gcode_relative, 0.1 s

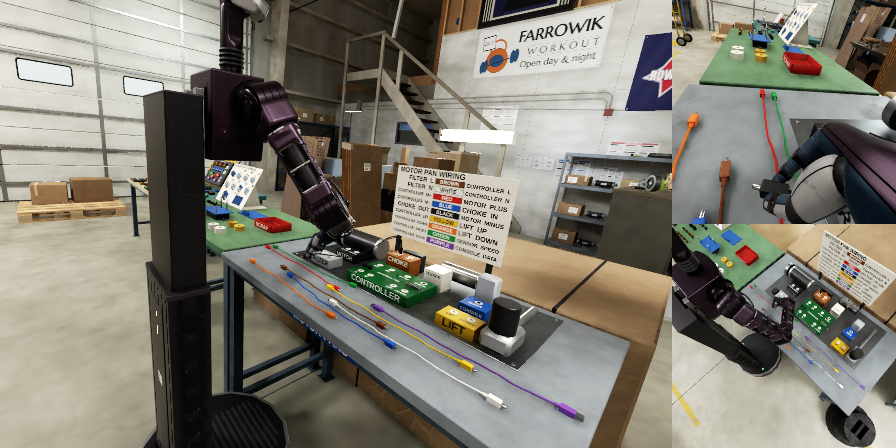R 323 -35 70, -44 23 -87, 47 88 -1, 2, tips 13 27 105, 14 48 106, 5 37 55, -8 34 50, -18 33 45. Base. Camera -332 -933 463, 64 73 -24, 77 -64 8

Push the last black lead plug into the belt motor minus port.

G91 G1 X5.4 Y-1.4 Z14.5 A-1.8 B-3.4 C-1.5 S0.0
M100 (thumb) 0.2 1.4 -0.5
M100 (index) 0.3 -1.4 -0.6
M100 (middle) 0.0 0.5 -1.4
M100 (ring) 0.7 0.4 -1.2
M100 (little) -0.2 0.5 -1.0
